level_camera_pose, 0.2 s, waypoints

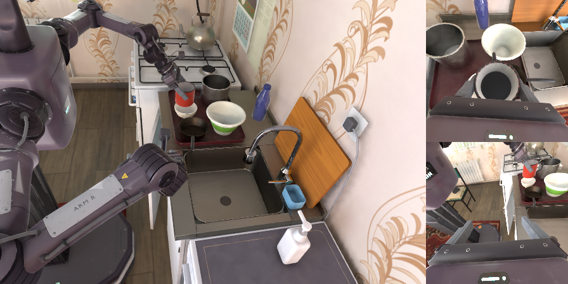R -104 599 544, -33 54 78, 94 9 33, 110. L -33 689 1024, 64 77 1, 1 0 -100, 83. Camera 1707, 9 69 72, 99 -13 0
R474650386467554578594509533110 L492672506564577501501500400083

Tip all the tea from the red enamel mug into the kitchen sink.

L492672505564577501501500400073
